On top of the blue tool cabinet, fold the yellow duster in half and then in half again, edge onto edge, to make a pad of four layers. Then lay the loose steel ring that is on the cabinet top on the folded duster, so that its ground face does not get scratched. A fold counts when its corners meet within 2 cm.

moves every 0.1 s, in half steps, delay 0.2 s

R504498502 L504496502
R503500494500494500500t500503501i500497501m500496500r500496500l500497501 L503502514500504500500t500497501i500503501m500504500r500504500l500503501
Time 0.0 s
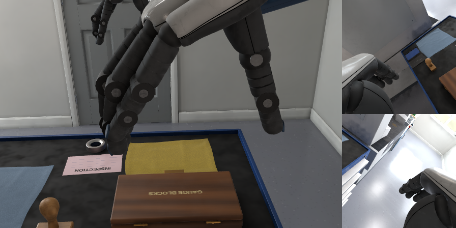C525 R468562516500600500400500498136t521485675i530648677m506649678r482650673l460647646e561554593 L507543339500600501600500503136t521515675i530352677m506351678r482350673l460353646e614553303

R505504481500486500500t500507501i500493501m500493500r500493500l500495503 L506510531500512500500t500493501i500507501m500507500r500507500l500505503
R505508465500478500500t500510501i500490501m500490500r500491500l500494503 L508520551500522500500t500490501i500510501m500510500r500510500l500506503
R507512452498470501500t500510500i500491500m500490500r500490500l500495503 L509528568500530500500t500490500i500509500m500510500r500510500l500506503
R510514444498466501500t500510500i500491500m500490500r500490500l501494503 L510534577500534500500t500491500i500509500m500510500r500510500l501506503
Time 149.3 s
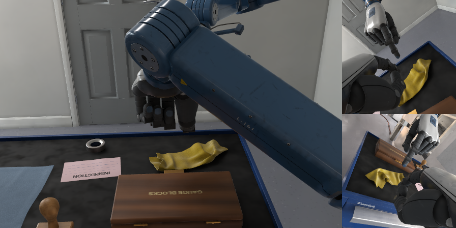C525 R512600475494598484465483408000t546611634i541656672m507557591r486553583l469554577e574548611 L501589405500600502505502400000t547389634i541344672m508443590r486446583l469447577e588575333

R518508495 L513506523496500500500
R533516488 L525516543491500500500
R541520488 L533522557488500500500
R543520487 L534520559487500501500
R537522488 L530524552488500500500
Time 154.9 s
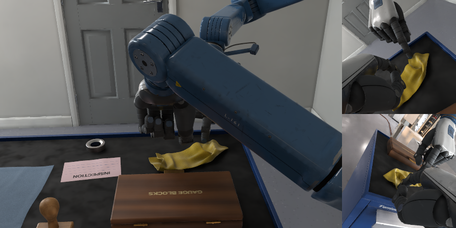C525 R522612467494598483465482408000t546611634i540652673m507557591r486553583l469554577e575557607 L499600411501599490506490401000t547389634i541344673m508443590r486446583l469447577e583576338

R503510498e494500494 L492514498
R503510501 L497508499
R504508502 L500502500
R503508501
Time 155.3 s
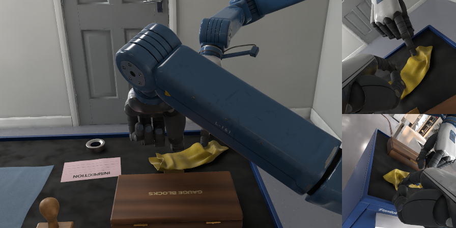C525 R522613465494598483466482408000t546611634i541657672m507557591r486553583l469554577e574557606 L496603410501599490506490401000t547389634i541344673m508443590r486446583l469447577e583576339

Ri501497501
Ri501496501
R501504502
Ri500495502
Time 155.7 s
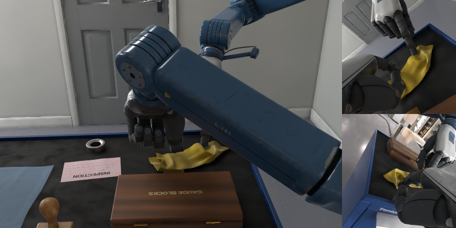C525 R522614465494598482465481408000t546611634i541658671m507557591r486553583l469554577e574558607 L496604410501599490506490401000t547389634i541344673m508443590r486446583l469447577e583576339

L502502496
Ri500494503 L502508492
L502510492
Ri500493503 L501508497
R506504503 L493504504
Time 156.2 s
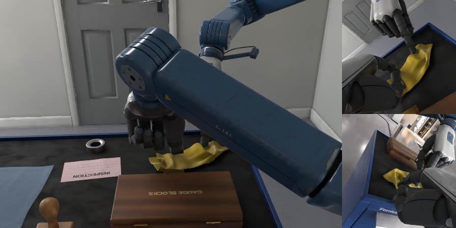C525 R522614465493598482465481408000t546611634i541658672m507557591r486553583l469554577e574558607 L496605408501599490506489401000t547389634i541344673m508443590r486446583l469447577e584577338

R509506504i499493502 L486500508
R512506505 L481500511498500501500i499500500
R513506506 L478500510
R513506506 L478500510
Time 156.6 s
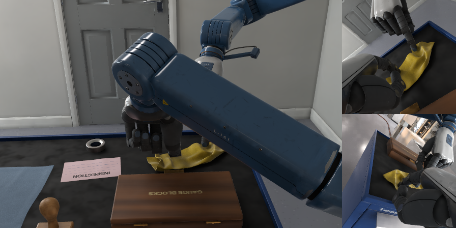C525 R522614465493598482465481408000t546611634i541657672m507557591r486553583l469554577e575558607 L494606409501600490506490401000t547389634i541344673m508443590r486446583l469447577e582577340

R512506505 L481500511i499501500
R512506505 L484500509
L487500505
R506506503i501493502 L492498502
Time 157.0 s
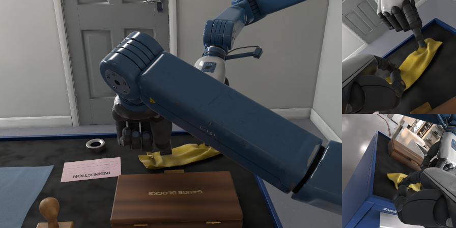C525 R524614466493598482465480408000t546611634i540656672m507557591r486553583l469554577e576558608 L489606411501600490505490401000t547389634i541344672m508443590r486446583l469447577e578576344

hold
hold
Ri501494503
R506506503504502500500 L503496501i499502500
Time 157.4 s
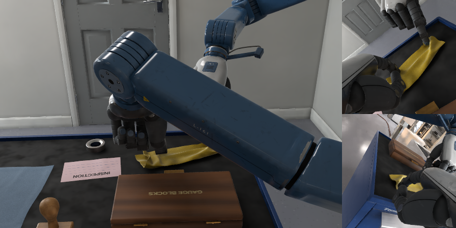C525 R525614466493598482465480408000t546611634i541656672m507557591r486553583l469554577e576558608 L487606412501600490505490401000t547389634i541343672m508443590r486446583l469447577e578575344

R514506501506512499500 L506480499
R524506498506524499500 L514464497
R528506493506528499500 L532460491i500499500
R530506492508530498500 L552472486
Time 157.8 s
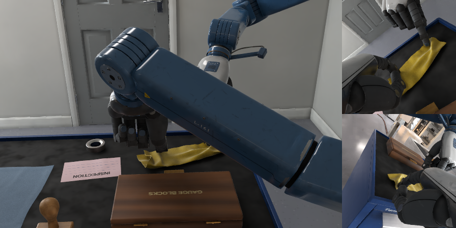C525 R527614466492598482457481412000t546611634i542656673m507557591r486553583l469554577e578561609 L488602411500599490506490401000t547389634i540345672m508443590r486446583l469447577e578574343

R529506490508530498500i499494502 L568482482
R526506490508530498500 L579490481
R525506488508530498500 L576496484
R525506488508532498500 L568502491
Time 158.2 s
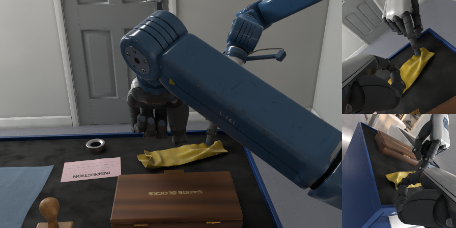C525 R532613464490598485438482424000t546611634i541656673m507557591r486553583l469554577e581570605 L502598408499599489506489401000t547389634i540344672m508443590r486446583l469447577e586575335

R524506486508532498500 L561508498e535516485
R522506485508530498500i500495501 L554510502
R519506485507530496500e483534441 L544510505
R520506486507528496500 L532506505
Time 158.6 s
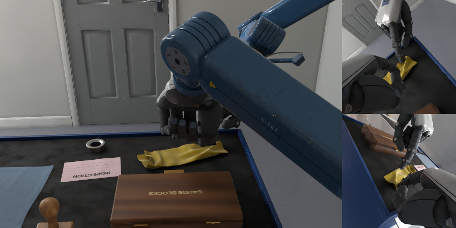C525 R536613461487598488421483441000t546611634i541655673m507557591r486553583l469554577e582580596 L515599407499599489506489401000t547389634i540344672m508443590r486446583l469447577e596578329

R514506492508518498500 L518504504
Ri499496502
hold
hold
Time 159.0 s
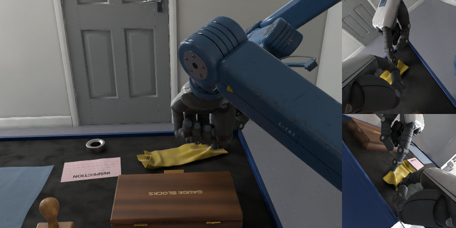C525 R539613459486599491414484452000t546611634i542655672m507557591r486553583l469554577e580584589 L519600407500599489506489401000t547389634i540344672m508443590r486446583l469447577e599579328

Ri499496501
Ri498496501 L504498502
R503506501 L512504509
Ri498497502 L520510519
R502506503i499497502 L523514519
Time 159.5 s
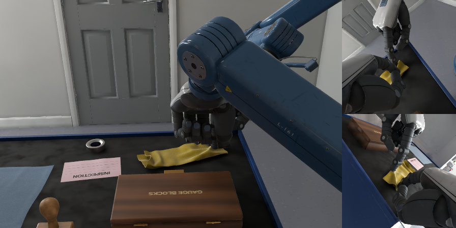C525 R539613459486599492414484451000t546611634i541655672m507557591r486553583l469554577e580584588 L519600408501599489506489401000t547389634i540344672m508443590r486446583l469447577e599579328

L518514515
L511516507
Ri500496501 L504516500
L504510491
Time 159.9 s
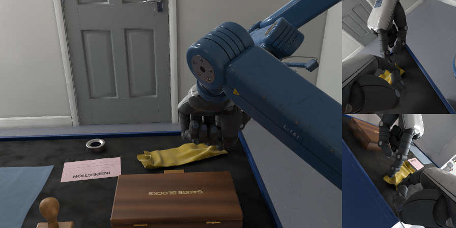C525 R539613459486599492414484451000t546611634i540656673m507557591r486553583l469554577e580584588 L523604411500599489506489401000t547389634i540344672m508443590r486446583l469447577e601581328

L505504485
L505500485
L506500487i501501501
L505500493
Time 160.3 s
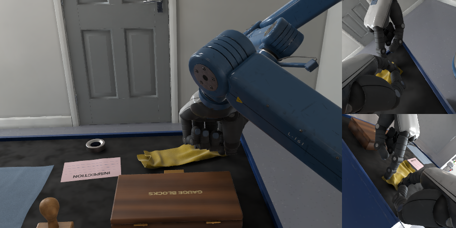C525 R539613459486599492414484451000t546611634i541656672m507557591r486553583l469554577e580584588 L524606408501599490506490401000t547389634i540343671m508443590r486446583l469447577e603581326

hold
Li500503501
hold
R502504503 L500496500i500503501
R502496503 L493476499i500503501
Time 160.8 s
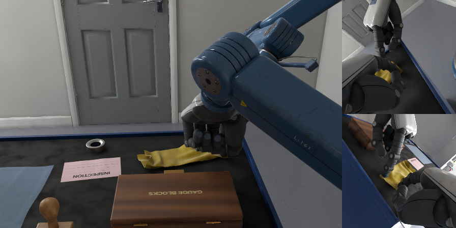C525 R539613459486599492414484451000t546611634i541656672m507557591r486553583l469554577e580584588 L524606407501600490506490401000t547389634i541343672m508443590r486446583l469447577e604581325

R501486502i499497501 L482458501i500503501
R499478503 L456460504i500500501
R496474505i500500501 L431472505i500499500
R488476507i501502499 L410482507i500499499
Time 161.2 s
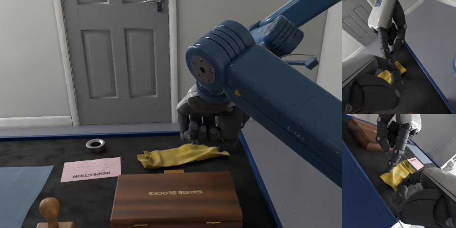C525 R538610459487599493414485451000t546611634i540653673m507557591r486553583l469554577e578583587 L519600407500599490506490401000t547389634i541345673m508443590r486446583l469447577e599578327

R481480506i501502499 L403486507
R479482507 L412494507
R483484507i500501500 L425500506
R493490504i500501500 L437508506
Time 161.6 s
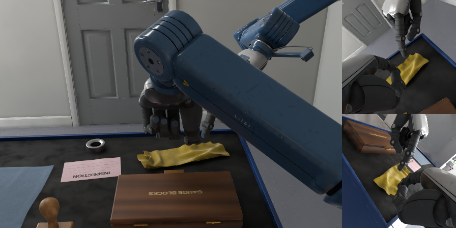C525 R534606460488599494414486451000t546611634i541655672m507557591r486553583l469554577e576581587 L499597408502599490505490401000t547389634i541344672m508443590r486446583l469447577e584575337

L444510507
R501498502 L455510505
L465508504
L481504504
